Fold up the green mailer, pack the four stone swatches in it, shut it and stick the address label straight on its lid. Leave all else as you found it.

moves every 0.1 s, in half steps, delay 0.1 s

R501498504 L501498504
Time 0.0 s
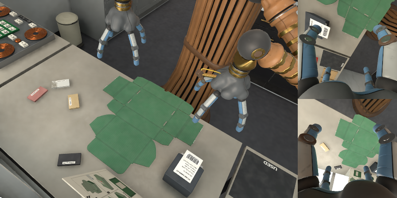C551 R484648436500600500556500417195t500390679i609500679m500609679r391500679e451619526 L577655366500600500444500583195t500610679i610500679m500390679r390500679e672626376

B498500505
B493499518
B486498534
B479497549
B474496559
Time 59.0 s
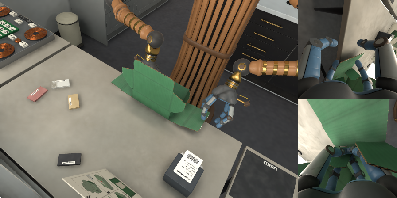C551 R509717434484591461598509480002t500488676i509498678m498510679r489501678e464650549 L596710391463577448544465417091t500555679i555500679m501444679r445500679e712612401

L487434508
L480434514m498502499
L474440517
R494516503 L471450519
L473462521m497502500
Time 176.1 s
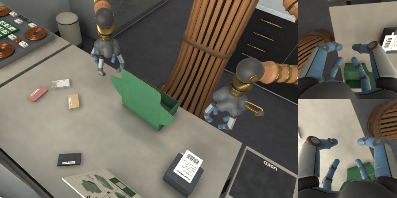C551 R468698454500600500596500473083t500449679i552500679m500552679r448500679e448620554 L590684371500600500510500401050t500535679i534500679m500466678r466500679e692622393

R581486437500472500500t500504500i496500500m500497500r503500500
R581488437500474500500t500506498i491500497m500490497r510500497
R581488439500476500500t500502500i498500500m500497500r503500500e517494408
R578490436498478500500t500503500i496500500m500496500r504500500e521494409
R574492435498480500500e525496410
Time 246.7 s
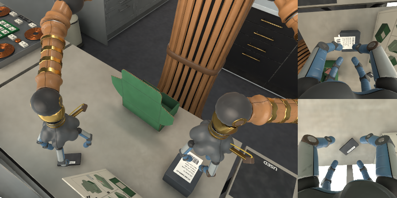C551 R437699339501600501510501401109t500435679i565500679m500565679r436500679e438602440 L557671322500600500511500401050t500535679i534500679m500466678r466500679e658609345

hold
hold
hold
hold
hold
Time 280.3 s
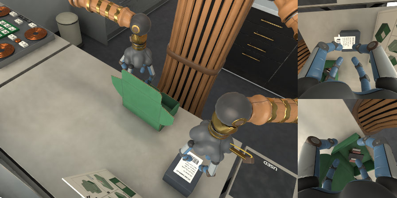C551 R501686430500600500588500452090t500446679i555500679m500555679r445500679e414599484 L557671322500600500511500401050t500535679i534500679m500466678r466500679e658609345

B493500500
B481500500
B468500499
B456501499
B446501499
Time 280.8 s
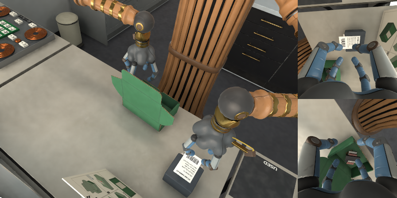C551 R508686440500600500588500452090t500446679i555500679m500555679r445500679e421599495 L564671332500600500511500401050t500535679i534500679m500466678r466500679e666609356

B441500499
B439500499
B440501499
B445501498
B453501498
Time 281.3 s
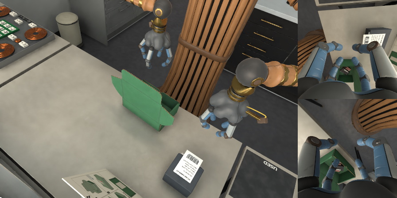C551 R527686467500600500588500452090t500446679i555500679m500555679r445500679e440599522 L582670359500600500510500401050t500535679i534500679m500466678r466500679e683609382

B462500499
B474500500
B487500500
hold
hold
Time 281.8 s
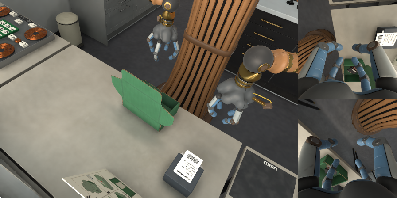C551 R534686477500600500588500452090t500446679i555500679m500555679r445500679e447599532 L589670369500600500510500401050t500535679i534500679m500466678r466500679e690609391

hold
hold
hold
hold
hold
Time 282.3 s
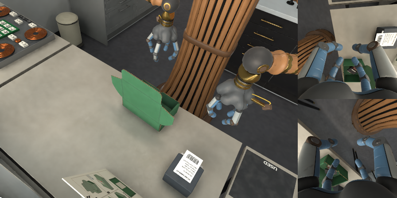C551 R534686477500600500588500452090t500446679i555500679m500555679r445500679e447599532 L589670369500600500510500401050t500535679i534500679m500466678r466500679e690609391

hold
R458488479497504496500t500499500 L460490489503506508500t500501500i502500500m500498500r498500500
R420476457497508492500t500498500i501500500m500501500r499500500 L422480481507514517500t500503500i503500500m500497500r497500500
R403474454496508489500 L406478484509516519500t500508500i509500500m500492500r492500500
R405476455494510489500i502500500m500502500r498500500 L405480488509516519500t500503500i503500500m500497500r497500500
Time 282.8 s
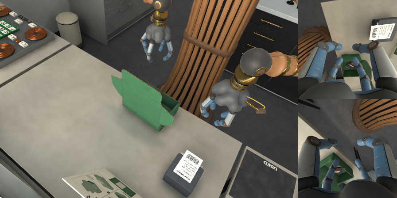C551 R520682469505600498585495448092t500444679i555500679m500556679r445500679e443594543 L575668365491599505502506400056t500538679i537500679m500463678r463500679e681610388

R411474452494510489500t500499500 L405480488508518521500t500506500i507500500m500493500r493500500
R414470448494510491500t500498500i502500500m500502500r498500500e492478536 L404480486508516523500t500502500i503500500m500497500r497500500
R416470445492510491500e495482527 L406478484508516523500t500508500i508500500m500492500r492500500
R418470447492510489500t500498500i502500500m500502500r498500500e498492523 L408476483508518523500t500502500i503500500m500497500r497500500
R420470449494512489500e498498514 L412476483508520525500t500507500i507500500m500493500r493500500
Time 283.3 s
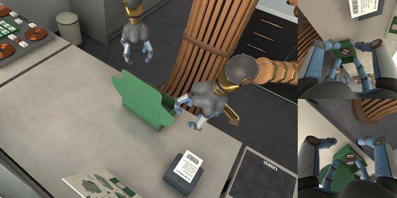C551 R496675454515599492579483441096t500442679i558500679m500558679r442500679e441589553 L548662361474595517483513402072t500546679i546500679m500454678r454500679e663610385

R421470444494512489500t500498500i502500500m500502500r498500500e500502500 L418480484511520527500t500502500i503500500m500497500r497500500
R422470438492512487500t500499500e502508489 L431484488510518525500t500508500i508500500m500492500r492500500
R425468432492512487500t500498500i502500500m500502500r497500500e503508479 L446486491508516523500t500502500i502500500m500498500r498500500
R431464427492514487500i502500500r498500500e503510471 L462488494505512519500t500507500i507500500m500493500r493500500
R438462423491516485500t500498500i503500500m500503500r497500500e505512459 L477492498505510515500t500510500i510500500m500490500r490500500
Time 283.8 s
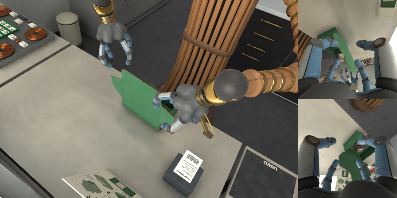C551 R475666436526595484568470433101t500440679i560500679m500560679r440500679e442590551 L529658358460586531464517408085t500553679i552500679m500448678r448500679e650612384

R448466420491518483500t500498500e507514456 L490494500504506510500t500512500i513500500m500487500r487500500
R459470418489518482500t500498500i503500500m500503500r497500500e510520450
R481476414489518482500t500497500e513524445 Lt500504500r495500500
R504484416489520482500i503500500m500503500r497500500e515526445
R521492432491516485500t500498500
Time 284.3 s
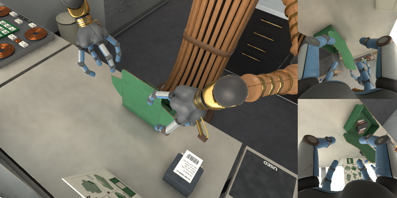C551 R467658412539587471549453427107t500436679i563500679m500563679r437500679e444594538 L527657358458584534461517409109t500564679i565500679m500435678r436500679e649612385

R526498451492512489500
R520500476
hold
R503498504498502500500
hold
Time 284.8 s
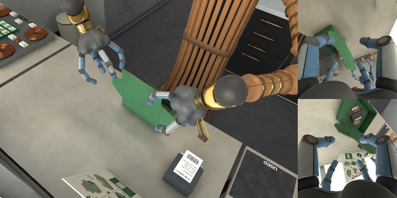C551 R470658405542584466543449426110t500435679i565500679m500565679r435500679e446597534 L528657358457584534461517409110t500565679i565500679m500435678r436500679e649612385

hold
hold
hold
R504498501
R506498501
hold
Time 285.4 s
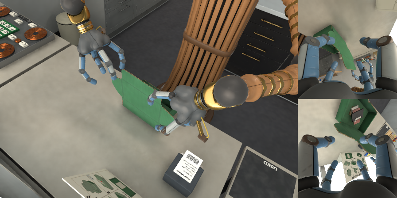C551 R470658405542584466542448426110t500435679i565500679m500565679r435500679e446598534 L528657358457584534461517409110t500565679i565500679m500435678r436500679e649612385

hold
hold
R513518494 L494522515
R526538485 L485546529
R533550480e515524469 L477556532e482526511
R531552480e515522471 L476554524e477520510
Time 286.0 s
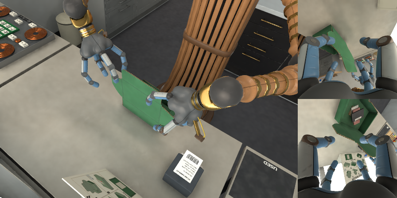C551 R474664403542584466542448426110t500435679i565500679m500565679r435500679e448601531 L525664362458584534461517410110t500565679i565500679m500435678r435500679e647617387

R522542486502506498500 L479546518502494500500e475518510
R513528492505512495500 L482536515504488497500
R501514496509518494500 L491518508507482493500
R496506501511524492500 L500506500510478490500
R494502503510526490500 L506502497513476492500
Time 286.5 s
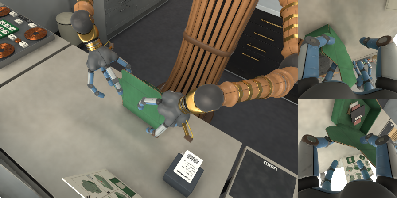C551 R477673399542584466532451419110t500435679i565500679m500565679r435500679e449604528 L520674365457584533471523407110t500565679i565500679m500435678r435500679e644620388

R497502507510524490500 L508502497513476492500
R498500511512524490500 L512502498512476490500
R500498512512526490500e498494498 L514502502512474490500i499498500
R502498514512526490500 L517502505512474490500
R505500515512524490500 L516502509512474490500
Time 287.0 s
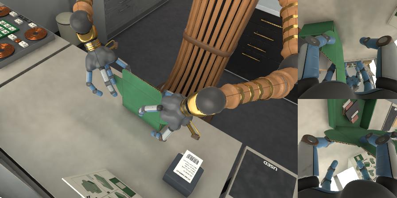C551 R476674401542584465507459409110t500435679i566498679m500565679r435500679e448604531 L522675364457584534496535407111t500565679i564502679m501434679r435500679e646622389

R507504515512524490500i498503500 L514502510512474490500i501497500m499502501e504500499
R506504513512526490500 L514502510512476490500m498502501
R508504511512526490500t500499500 L512502512512476490500i501496500
R512502512512526490500t500498500i498504500 L507502515514474489500
R518502509512526490500i498504500e501500496 L503502518514474489500
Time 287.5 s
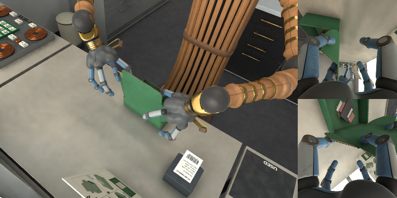C551 R477675404542584465482470406109t500436679i565498679m500565679r435500679e448605534 L526676366457584533522545414110t500565679i564501679m500435679r435500679e650624390

R521504506512524490500i498504500e500494490 L500502522512476490500i501496500
R528504499512522490500 L493504528510478490500
R535502492510520490500t500498500 L485504531511480492500i502495500m498500499
R536500484505512495500 L477504530507486495500
R533500480t500498500 L474502525i502495500
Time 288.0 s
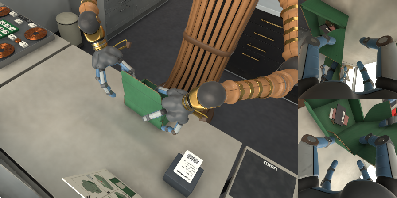C551 R484677404542584466461483410110t500435679i564501679m500565679r435500679e448604532 L524677372457584534542551425109t500565679i565501679m500436679r435500679e649626391

R527500479i500502500 L475500521500500502500
R519498482t500499501 L478498516e479494497
R511498492i501501500 L490498510
R502498500498500500500i501500500 L501498504i499498500m499499500
R490498512t500501500 L515498493m500499500
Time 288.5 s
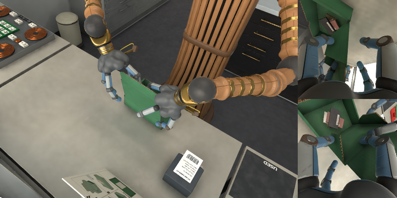C551 R489677400542584466461483410112t500433679i564502679m500565679r435500679e449604528 L518678376457584534543552426109t500565679i567498679m499436678r435500679e646626391

R479498520500502500500i501499500e496498513 L528498483i498499500m501499500
R475498522498500500500t500502500i501498500e494496515 L529496479498502500500
R477498520496494503500t500503500e498502513 L523496480496506503500i497501500
R476496516493486505500 L517494481493514505500i497501500
R478490512491482508500 L513492483491518508500i497501500
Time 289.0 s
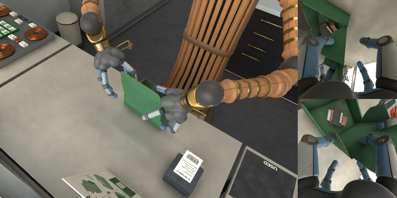C551 R483676404542584465464480409110t500435679i565500679m500565679r435500679e448604534 L524677371457584534539551423110t500565679i566498679m500435678r435500679e650625391

R479480510491482508500t500501499 L515482481491518508500i498501500
R480468512491484508500 L519472479491516506500i499501500
R477456520495486507500t500499500 L527456477493514505500i501501500
R476444528497490505500e488472514 L531442478495510505500i501501500
R474440529496492503500e489472516 L533438478496506503500
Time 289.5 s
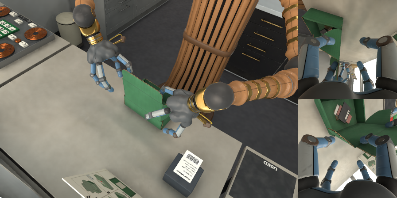C551 R476668408542584465480471406110t500435679i565500679m500565679r435500679e446600538 L529670365457584534523546414110t500565679i564499679m500435678r435500679e654621389

R474444525496494503500e490474514 L531442480498506502500
R477454520498496500500e493478507 L523452482498506502500
R483466517498496500500 L516466487498504500500
R490480510 L511482494
hold
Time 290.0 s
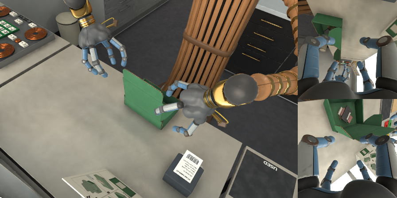C551 R470656414542584465485468406110t500435679i565500679m500565679r435500679e443595544 L536657360457584533519544412110t500565679i564500679m500435678r435500679e657615386

hold
hold
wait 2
L501498504
hold
hold
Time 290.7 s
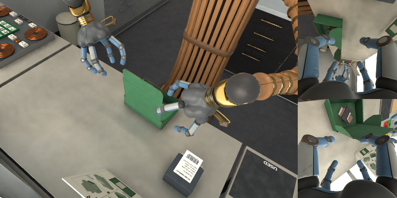C551 R470656414542584465485468406110t500435679i565500679m500565679r435500679e443595544 L536657360457584534519545412110t500565679i564500679m500435678r435500679e657615386

hold
R524484500508494513500t500505500i495500500m500495500r505500500
R546468494519490525500t500508500i492500500m500492500r508500500
R563454477522490531500t500512500i488500500m500488500r512500500e504408408
R572446459519488529500t500513500i488500500m500488500r512500500e519406383
